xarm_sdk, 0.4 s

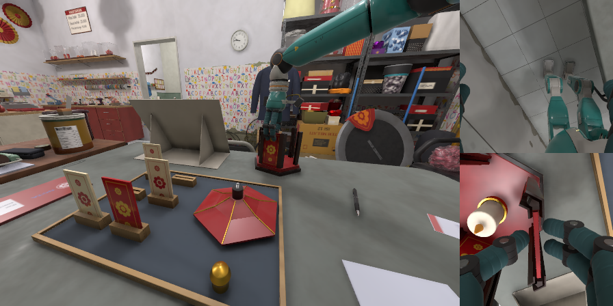R 432 -558 143, 1 4 -100, -13 99 4, 13, tips 0 -15 145, 12 14 146, -12 15 147. L 426 236 332, 0 0 -100, 0 -100 0, 126, tips 0 75 145, 12 -74 147, -12 -74 147. Base. Head -46 20. Camera 168 -67 272, 66 -67 -34, -72 -70 0
right.set_servo_cartesian([432.2, -557.7, 143.0, 177.5, 0.6, -172.6])
right.set_gripper_position(86)
right.move_thumb(0.0, -15.4, 145.3)
right.move_index(11.5, 14.3, 146.3)
right.move_middle(-11.5, 14.6, 146.9)
left.set_servo_cartesian([425.9, 236.3, 332.2, 179.9, 0.0, 0.0])
left.set_gripper_position(850)
left.move_thumb(0.0, 75.1, 145.4)
left.move_index(11.5, -74.1, 146.5)
left.move_middle(-11.5, -74.1, 146.5)
base.move(0.0, 0.0, 0.0)
head.move(-45.8, 19.9)

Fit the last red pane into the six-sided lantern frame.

right.set_servo_cartesian([432.2, -557.7, 145.3, 177.5, 0.7, -172.6])
right.set_gripper_position(177)
right.move_thumb(0.0, -21.5, 145.4)
right.move_index(11.5, 20.6, 146.3)
right.move_middle(-11.5, 21.4, 147.0)
left.set_servo_cartesian([426.1, 236.1, 332.0, 179.9, 0.0, 0.0])
base.move(0.1, 0.0, 0.0)
